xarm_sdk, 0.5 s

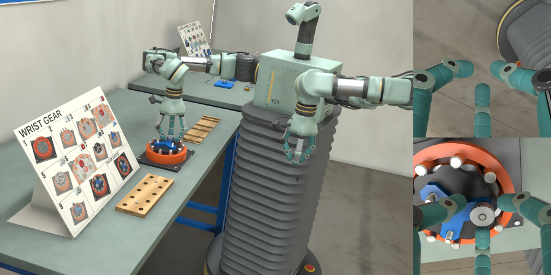R 419 -298 74, 0 0 -100, -89 46 0, 38, tips 0 -27 147, 24 13 146, -23 14 147. L 409 165 141, 0 0 -100, -16 -99 0, 21, tips 0 18 146, 16 -9 147, -16 -9 147. Base. Camera 1569 496 676, -80 -45 -39, -53 84 11
right.set_servo_cartesian([419.0, -298.2, 74.4, -179.8, 0.0, -117.4])
right.set_gripper_position(227)
right.move_thumb(0.0, -26.9, 146.6)
right.move_index(23.6, 12.7, 146.3)
right.move_middle(-23.4, 14.3, 146.6)
left.set_servo_cartesian([409.3, 165.4, 140.7, -179.9, 0.0, -9.1])
left.set_gripper_position(126)
left.move_thumb(0.0, 18.4, 146.3)
left.move_index(16.0, -9.4, 146.6)
left.move_middle(-16.3, -8.9, 146.6)
base.move(0.0, 0.0, 0.0)

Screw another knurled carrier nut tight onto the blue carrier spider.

right.set_servo_cartesian([416.8, -330.0, 113.0, -179.9, 0.0, -108.3])
right.set_gripper_position(229)
right.move_thumb(0.0, -26.7, 146.8)
right.move_index(23.9, 12.8, 146.3)
right.move_middle(-23.9, 14.8, 146.6)
left.set_servo_cartesian([409.3, 165.4, 140.8, -180.0, 0.1, -9.1])
left.set_gripper_position(125)
left.move_thumb(0.0, 18.0, 146.2)
left.move_index(16.0, -9.4, 146.1)
left.move_middle(-16.8, -9.3, 146.4)
base.move(0.1, -0.1, 0.0)
